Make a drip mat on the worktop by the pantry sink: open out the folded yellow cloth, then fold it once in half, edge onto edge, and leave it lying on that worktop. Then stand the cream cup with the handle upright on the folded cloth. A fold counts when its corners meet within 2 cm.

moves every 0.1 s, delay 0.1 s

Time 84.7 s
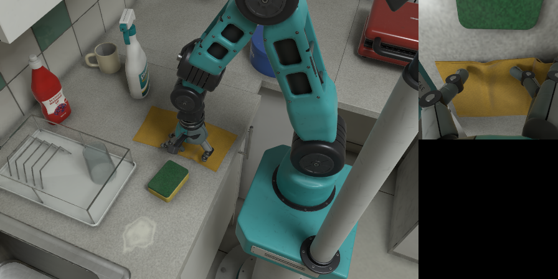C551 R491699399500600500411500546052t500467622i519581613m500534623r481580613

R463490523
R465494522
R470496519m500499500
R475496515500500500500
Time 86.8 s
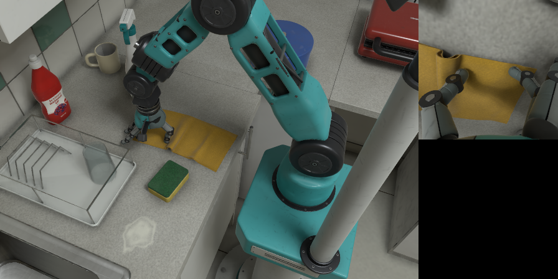C551 R464703413500600500400500506050t500467622i519581613m500532623r481580613

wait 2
R500501501
R497501504500505499500
R494501508500509499500
R493501510500511500500
R493501510500510500500
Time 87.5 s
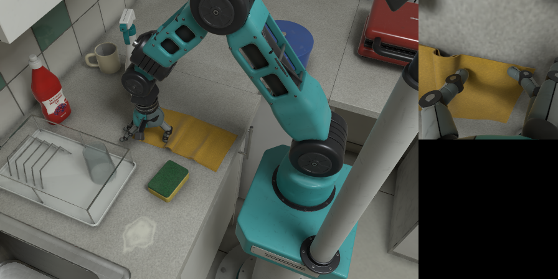C551 R463703414500600500401500512048t500467622i519581613m500530623r481580613

R495501506500507500500
hold
hold
Rm500502500
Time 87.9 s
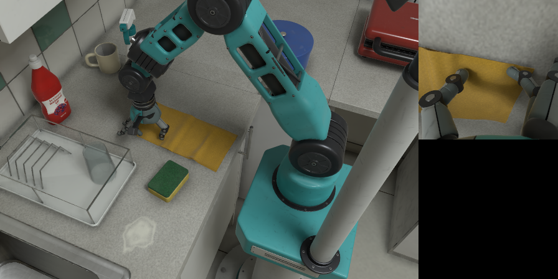C551 R461703417500600500402500522047t500467622i519581613m500529623r481580613

R500500500m500503500
hold
Rm500503501
hold
hold
R500500500
hold
Rm500501500
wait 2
R501500500500500501500
R501500500501500502500
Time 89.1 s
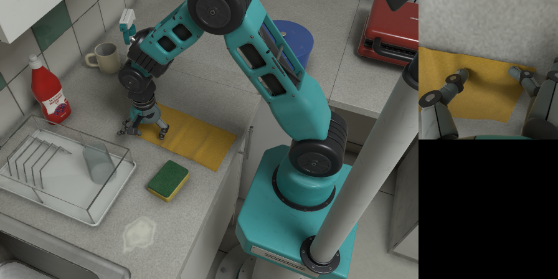C551 R461703417500600500402500522050t500467622i519581613m500532624r481580613

hold
R500501500500500501500m500499499
hold
Rm500499500
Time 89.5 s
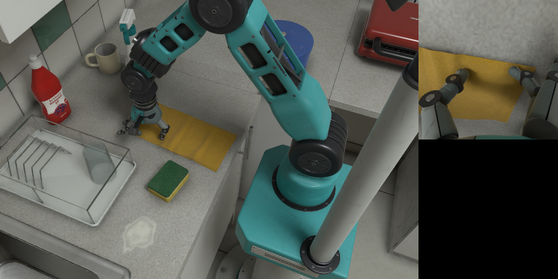C551 R461703417497600501402497522050t500467622i519581613m500532623r481581613

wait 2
R501500500t500503500i500505496m500497500r500506495
R503500500t500505500m500495500
R504500499m500495500
R503500499t500505500m500495500
R503500499t500505500m500495500
